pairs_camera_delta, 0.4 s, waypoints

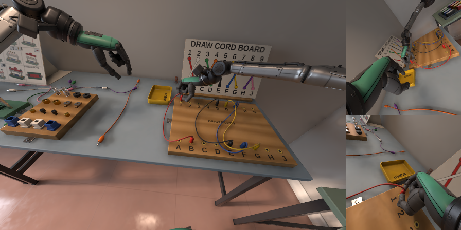R 40 -77 552, -33 76 56, -56 -63 53, 2, tips 19 33 107, 18 56 109, 7 45 63, -10 43 56, -22 42 51. L -171 -144 395, 23 64 73, -93 37 -3, 12, tips 15 -28 124, 15 -66 126, 6 -43 74, -10 -40 66, -22 -39 60. Base. Camera 1162, 6 -72 -69

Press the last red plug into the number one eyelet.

R: position x=+0 y=+3 z=+4 grip=-2 thumb thumb_x=+0 thumb_y=+17 thumb_z=-10 index index_x=+5 index_y=-21 index_z=-16 middle middle_x=+0 middle_y=+0 middle_z=+0 ring ring_x=+1 ring_y=-1 ring_z=+0 little little_x=+1 little_y=-1 little_z=+1 | L: position x=+0 y=+0 z=+0 thumb thumb_x=+0 thumb_y=+0 thumb_z=+0 index index_x=+0 index_y=+0 index_z=+0 middle middle_x=+0 middle_y=+0 middle_z=-1 ring ring_x=+0 ring_y=+0 ring_z=+0 little little_x=+0 little_y=+0 little_z=-1 | base forward=+0 left=+0 turn_left=+0.0
